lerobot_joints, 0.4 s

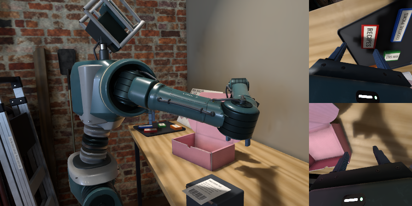R joints 65 54 -60 104 -103 102 -144, 456 -275 134, 0 0 -100, 15 -99 0, 72. L joints 78 75 -88 104 -96 82 -9, 417 401 85, 0 2 -100, 62 79 2, 81. Torso joints 445. Base. Camera -169 -824 404, 44 89 -14, 89 -45 -4
{"right_j1.pos": 64.6, "right_j2.pos": 53.6, "right_j3.pos": -60.0, "right_j4.pos": 103.6, "right_j5.pos": -102.6, "right_j6.pos": 102.1, "right_j7.pos": -144.1, "right_grip.pos": 65, "left_j1.pos": 77.6, "left_j2.pos": 75.1, "left_j3.pos": -87.5, "left_j4.pos": 103.6, "left_j5.pos": -96.3, "left_j6.pos": 81.7, "left_j7.pos": -9.1, "left_grip.pos": 73, "t1.pos": 444.8, "forward.pos": 0.0, "left.pos": 0.0, "turn_left.pos": 0.0}

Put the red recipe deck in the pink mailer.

{"right_j1.pos": 64.6, "right_j2.pos": 53.6, "right_j3.pos": -60.0, "right_j4.pos": 103.6, "right_j5.pos": -102.6, "right_j6.pos": 102.1, "right_j7.pos": -144.1, "right_grip.pos": 65, "left_j1.pos": 76.5, "left_j2.pos": 77.2, "left_j3.pos": -86.7, "left_j4.pos": 98.5, "left_j5.pos": -94.6, "left_j6.pos": 80.8, "left_j7.pos": -4.0, "left_grip.pos": 73, "t1.pos": 444.8, "forward.pos": 0.0, "left.pos": 0.0, "turn_left.pos": 0.0}
